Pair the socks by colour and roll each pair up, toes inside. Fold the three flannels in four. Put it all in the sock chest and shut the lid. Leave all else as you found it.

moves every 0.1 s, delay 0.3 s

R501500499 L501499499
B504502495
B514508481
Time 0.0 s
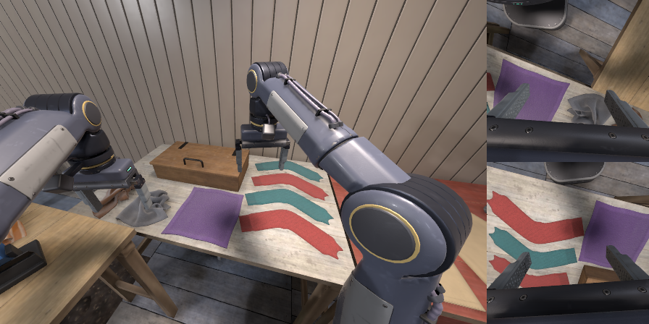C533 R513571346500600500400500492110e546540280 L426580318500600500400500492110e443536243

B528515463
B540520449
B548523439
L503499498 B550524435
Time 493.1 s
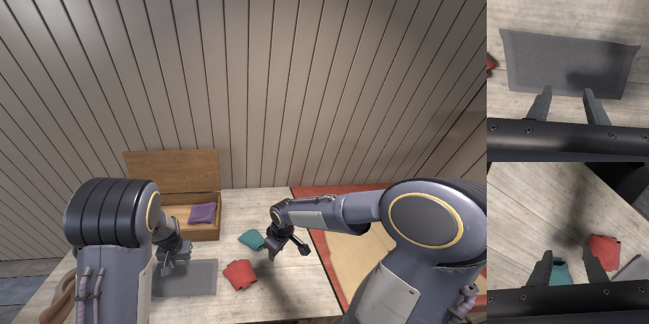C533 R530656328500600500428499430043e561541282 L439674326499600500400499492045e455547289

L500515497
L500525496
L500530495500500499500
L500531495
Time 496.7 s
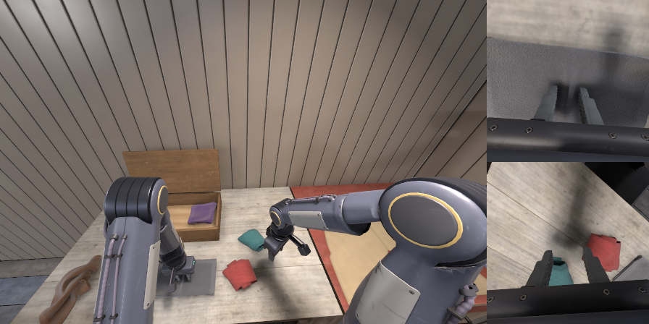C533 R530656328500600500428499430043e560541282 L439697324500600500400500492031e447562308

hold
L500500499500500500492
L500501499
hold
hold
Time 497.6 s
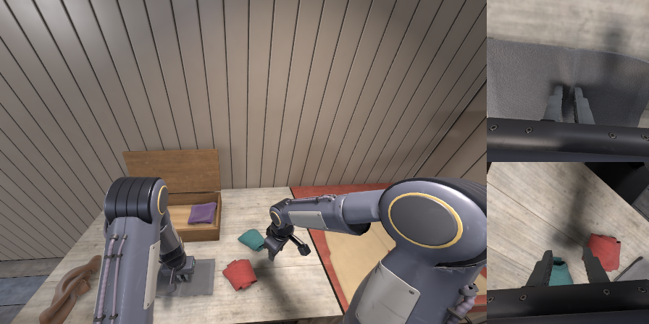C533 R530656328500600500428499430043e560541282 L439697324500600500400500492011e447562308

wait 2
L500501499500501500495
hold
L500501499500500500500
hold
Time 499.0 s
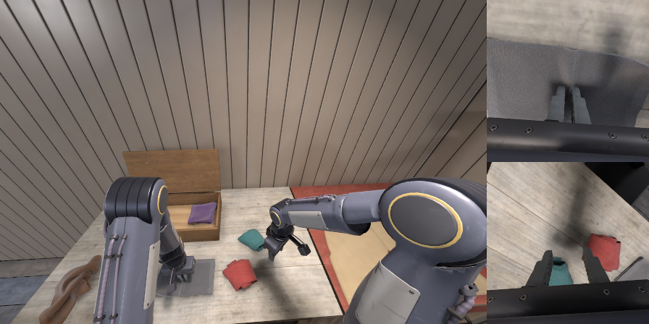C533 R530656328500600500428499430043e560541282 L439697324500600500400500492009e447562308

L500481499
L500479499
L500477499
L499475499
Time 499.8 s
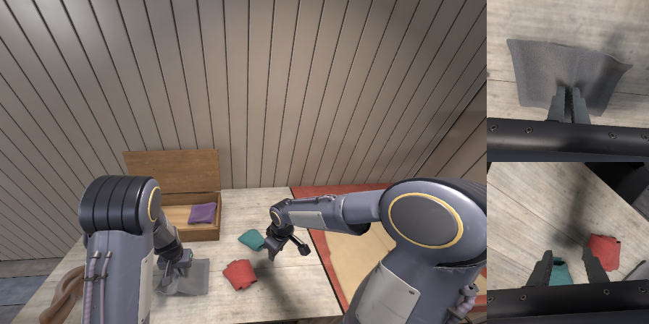C533 R530656328500600500428499430043e560541282 L438681324500600500400500492009e451552296

L498470502
L498473502e505490480
L499478501e505493485
L499485500e502495489
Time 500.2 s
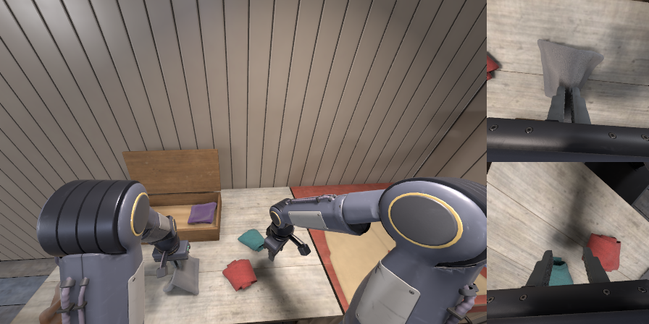C533 R530656328500600500428499430043e560541282 L438669325500600500400500492009e453545286

L499492500e500498494
Le500500499
hold
hold
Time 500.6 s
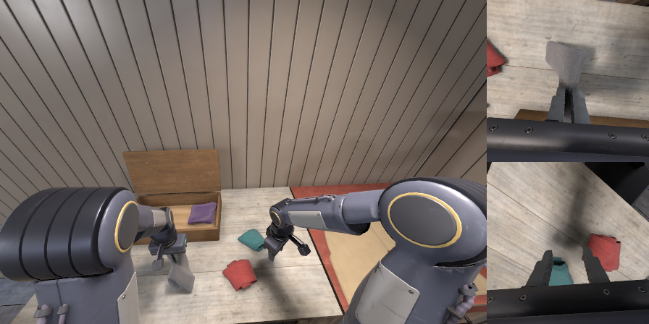C533 R530656328500600500428499430043e560541282 L437661325500600500400500492009e454542279

hold
hold
hold
hold
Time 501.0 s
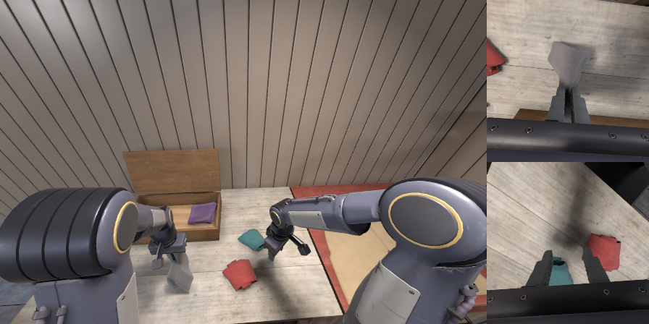C533 R530656328500600500428499430043e561541282 L437661326500600500400500492009e454542278

L500499499
hold
hold
hold
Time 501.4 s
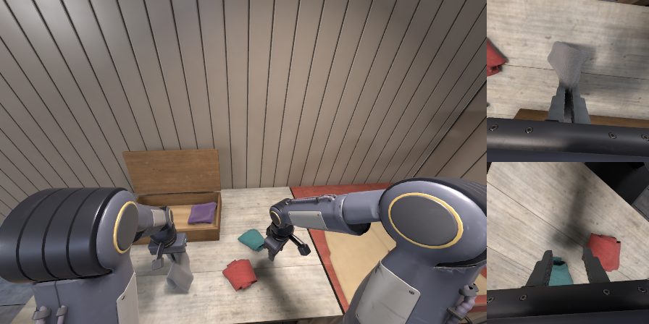C533 R530656328500600500428499430043e561541282 L437661325500600500400500492009e454542278

hold
hold
hold
hold
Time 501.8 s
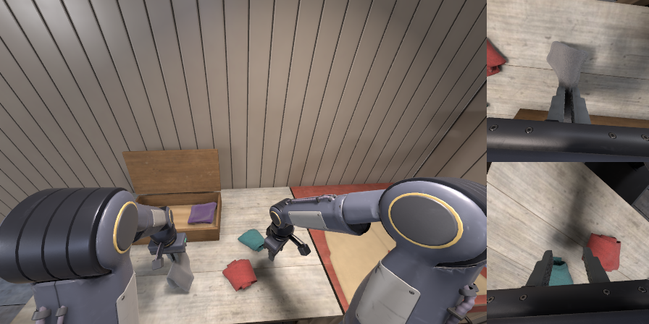C533 R530656328500600500428499430043e561541282 L437661325500600500400500492009e454542278

hold
hold
hold
hold
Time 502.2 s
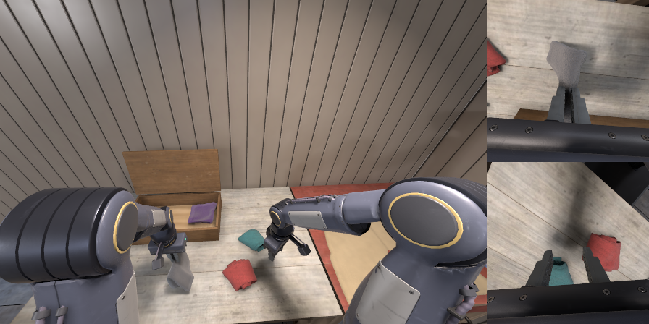C533 R530656328500600500428499430043e561541282 L437661325500600500400500492009e454542278

hold
hold
hold
hold
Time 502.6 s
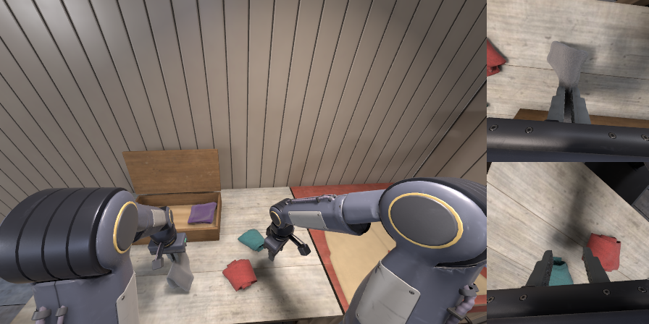C533 R530656328500600500428499430043e561541282 L437661325500600500400500492009e454542278

hold
hold
hold
hold
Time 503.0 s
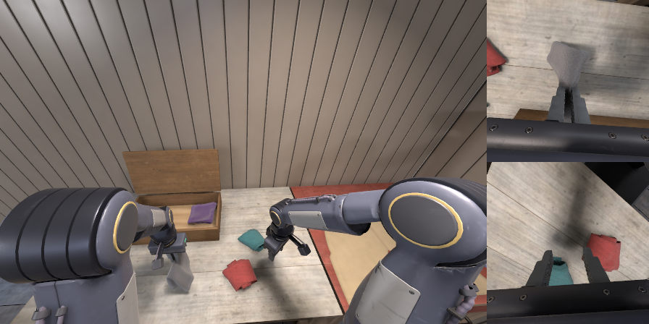C533 R530656328500600500428499430043e561541282 L437661325500600500400500492009e454542278

hold
hold
hold
L500498499
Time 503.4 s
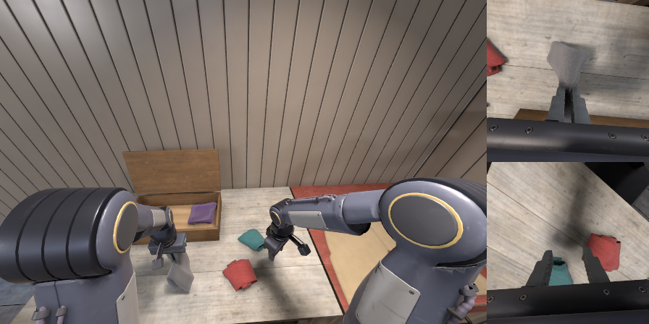C533 R530656328500600500428499430043e561541282 L437661325500600500400500492009e454542278

L499490501
L498480503501501501500
L495467507502501501500
L492458511
L489457514502500500500
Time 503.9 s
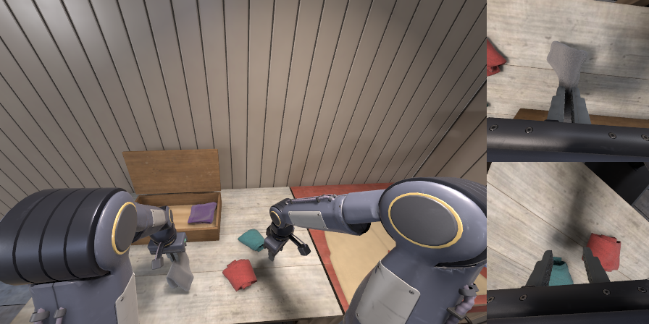C533 R530656328500600500428499430043e561541282 L437659326500600500400500492009e454541277

L486463516502500500500
L484470518503500501500
L482477519503500501500
L479485522503500500500
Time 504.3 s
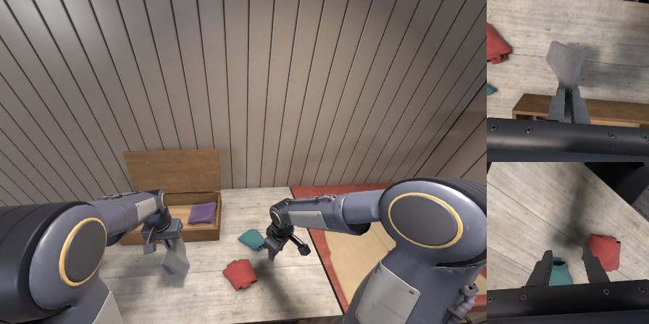C533 R530656328500600500428499430043e560541282 L434644330500600502400500493008e450538268

L475489526504500500500
L470491530504500501500
L465492533504500501500e496510529
L462493535504500500500e493513533
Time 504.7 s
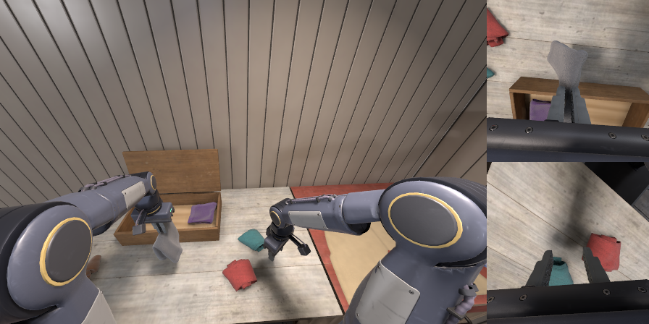C533 R530656328500600500428499430043e560541282 L426634339499600506400500493008e447538269

L459493537505501500500e488516534
L459494536505501501500
L461496535505500501500
L464497535505500501500
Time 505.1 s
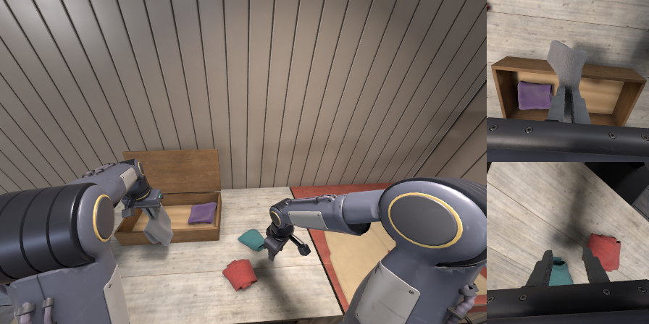C533 R530656328500600500428499430043e560541282 L412630353499599511400500493008e445543281

L467499533504500500500
L468502533504500500500
L467506534504500501500
L467511534504500501500
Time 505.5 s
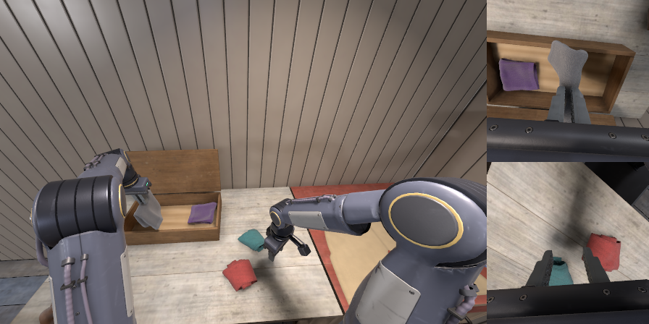C533 R530656328500600500428500430043e561541282 L395629369498598518400499493008e438551294

L469515533504500500500
L474517528504500500500
L479518523504500501500
L487519516504500501500
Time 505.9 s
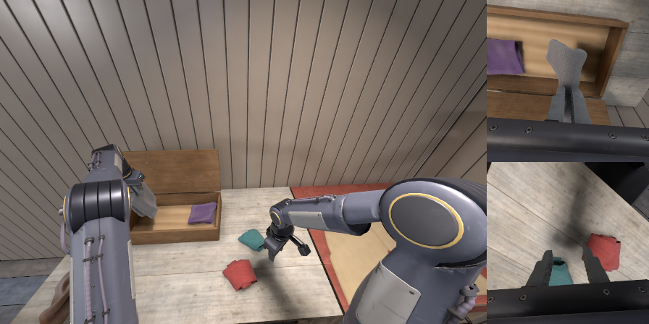C533 R530656328500600500428500430043e561541282 L381632383498598522400500493008e428565307

L492521510
L496523507
L497525505
L499517502
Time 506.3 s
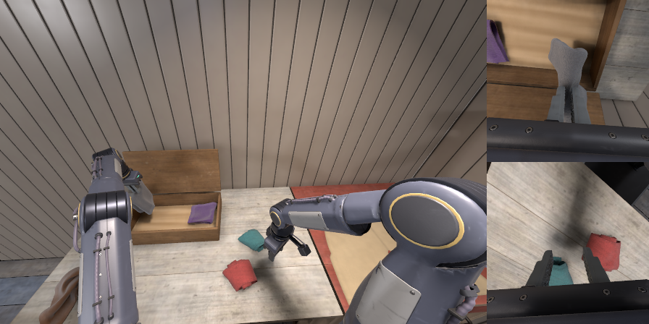C533 R530656328500600500428500430043e561541282 L372640393498596526400500493008e419579314

hold
hold
hold
L500499499
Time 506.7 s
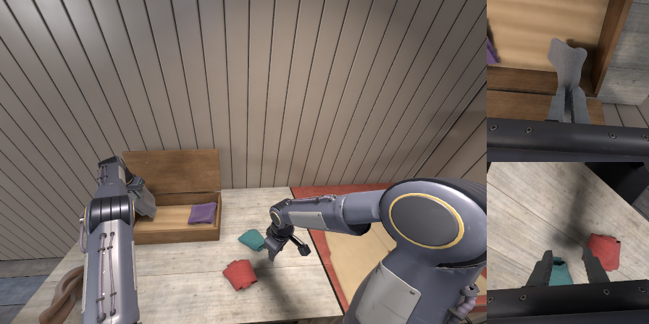C533 R530656328500600500428500430043e561541282 L370650396498596527400500493008e417585316

hold
hold
L501508500
L500519501
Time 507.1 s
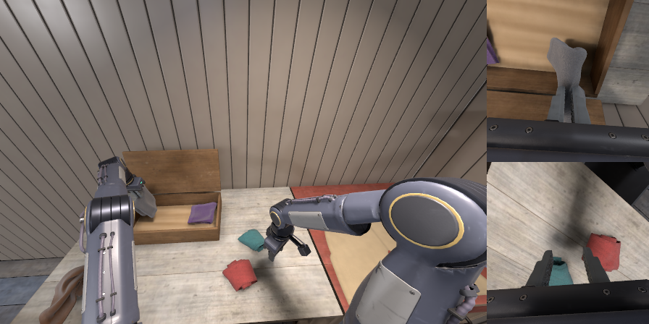C533 R530656328500600500428500430043e561541282 L370650396498596527400500493008e417585316

L501525500500500502500e506509507
L503522500500499505500
L509519500499498507500
L514516500499498507500
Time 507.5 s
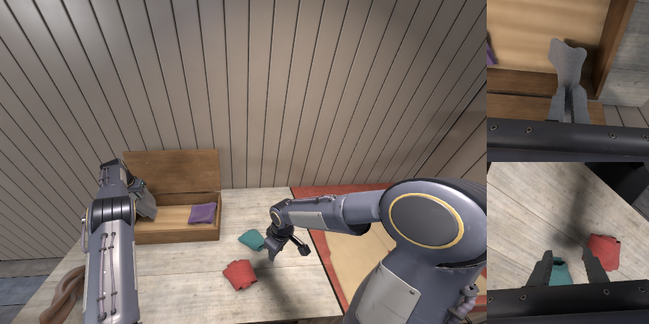C533 R530656328500600500428500430043e561541282 L370654397498596527400500493008e417587317

L516515500499498507500
L516514500499498507500
L517514500498498506500
L517514500498499506500
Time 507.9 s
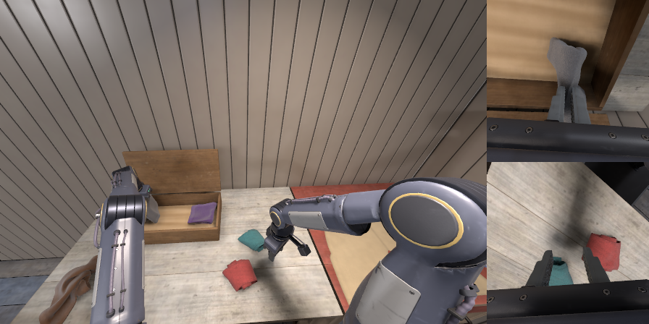C533 R530656328500600500428500430043e561541282 L373663397490596526401492491008e424587320

L517513500498499505500
L518513500498499505500
L518513500498499505500
L518513501498499505500
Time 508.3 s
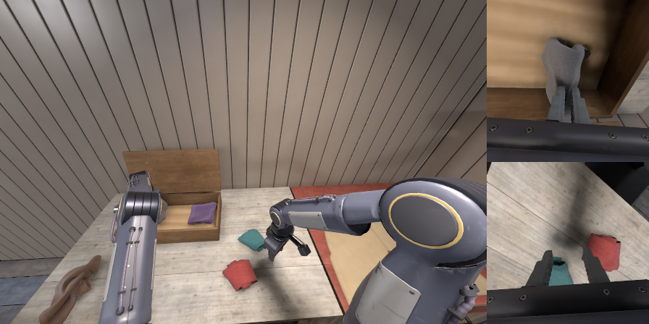C533 R530656328500600500428500430043e561541282 L380669397480595523402483489008e433587322

L518512501498499504500
L519512500498499503500
L520511500498499502500
L520512500
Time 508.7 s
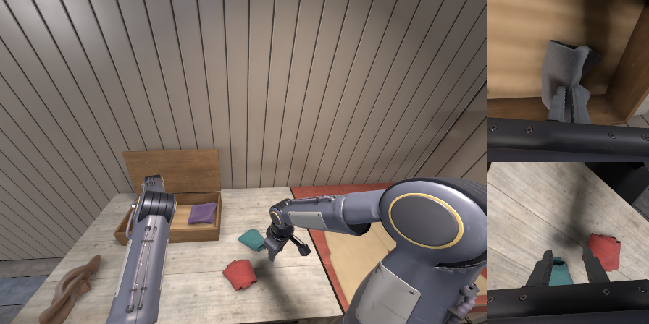C533 R530656328500600500428500430043e561541282 L387675398473594520404475488008e441589324

L520511501499500500500
L521512500499500500500
L521511501499500500500
L519510500499500500500
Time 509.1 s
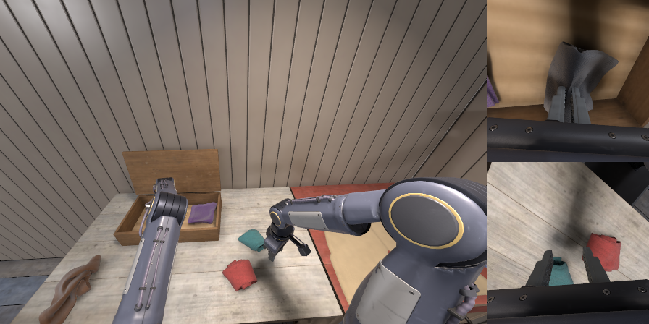C533 R530656328500600500428499430043e561541282 L395681398470594517405472488008e448593326

L519508500499500499500
L519508500
L518508500500501499500e511508502
L517507501500501499500
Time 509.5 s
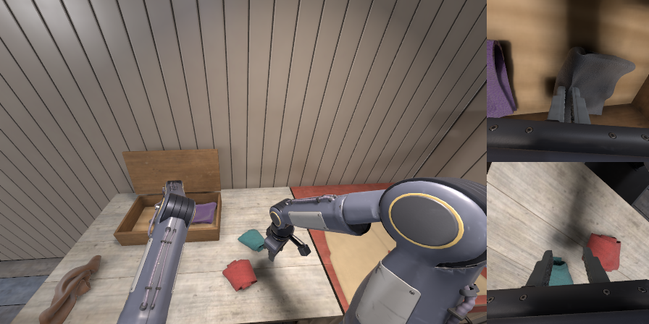C533 R530656328500600500428499430043e561541282 L404686399471594516405472488008e452595327

L516506500500500499500
L514505500500500498500
L511503500
L508501500
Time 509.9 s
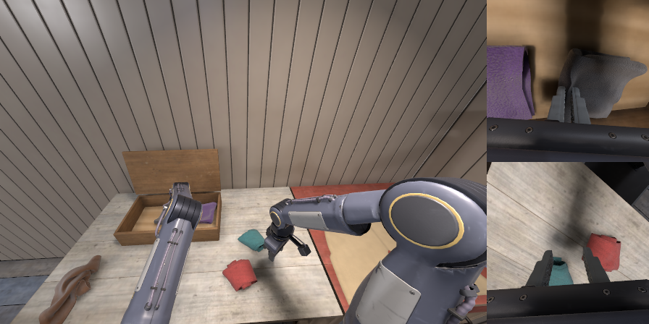C533 R530656328500600500428499430043e561541282 L411689400472595515404474489008e457598327

L504500499
hold
hold
L500498499500500500518
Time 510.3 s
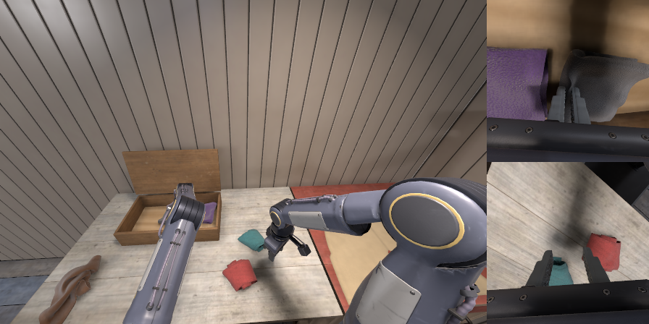C533 R530656328500600500428499430043e561541282 L416691400474595515404476489008e459598327

L500496499
L500493499500500499500
L500490499501500499519
L500485499501500498500
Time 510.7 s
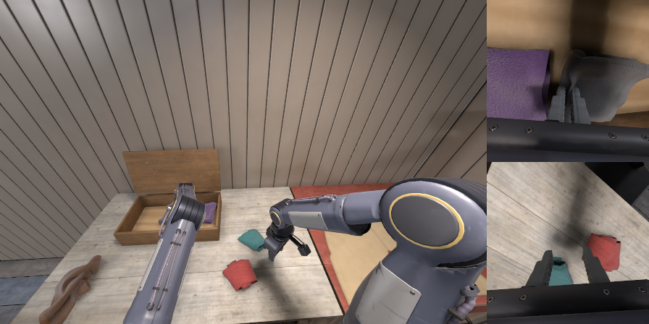C533 R530656328500600500428499430043e561541282 L417691400474595515404476489008e459598327

L501480498500500498510
L500476497500500497500
L499475497500501495500
L495473497500501493500
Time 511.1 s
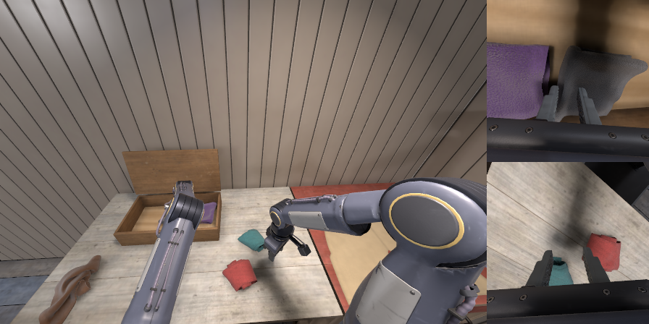C533 R530656328500600500428499430043e561541282 L417686400476596516403478489029e458595326

L490473496500501493505
L484471495500501492500
L479469494500502492500
L477471494500501493500
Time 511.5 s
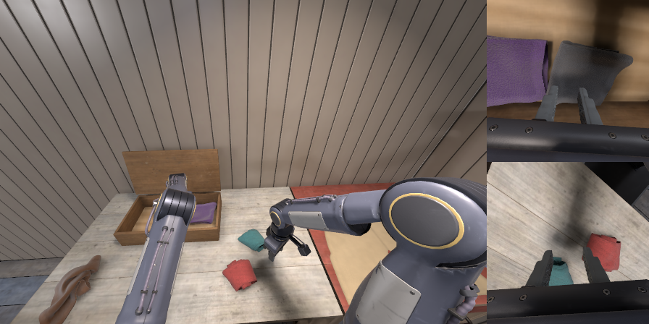C533 R530656328500600500428499430043e561541282 L415676399484597516402485490034e454587324

L479474494500501494500
L483479495500501495500
L488485496500501496503
L494491498
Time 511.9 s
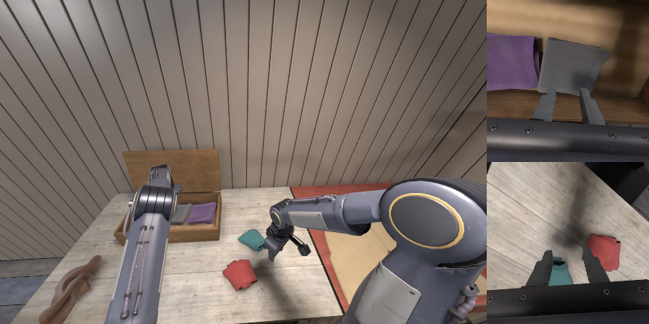C533 R530656328500600500428499430043e561541282 L407664397495599516400496492034e444581321

L498497498
hold
hold
hold
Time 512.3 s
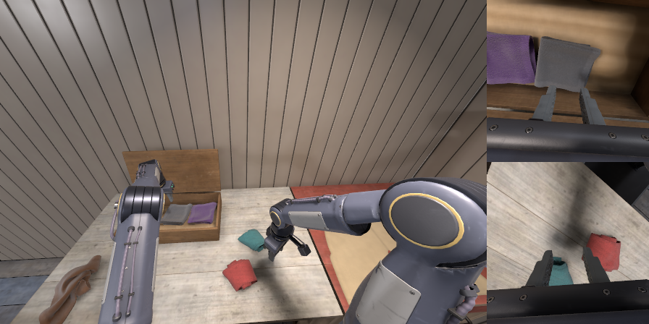C533 R530656328500600500428499430043e561541282 L403658396499599516400501493034e437579319

hold
L494496493e501499500
L487493486499500500500
L478489476498500500500
L471488469498500500503
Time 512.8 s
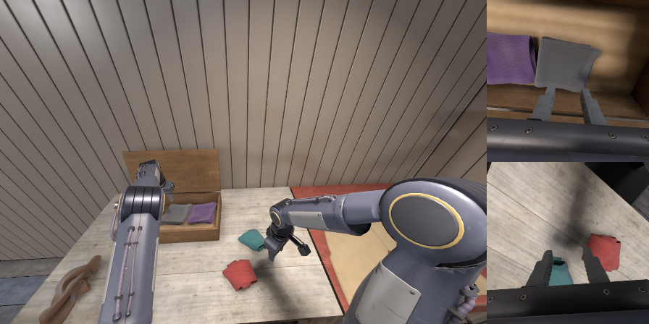C533 R530656328500600500428499430043e561541282 L402658396499599516400500493037e437579319

L467487464497499500500
L468488463497499500505
L468491462497500500500
L470494462497500500500
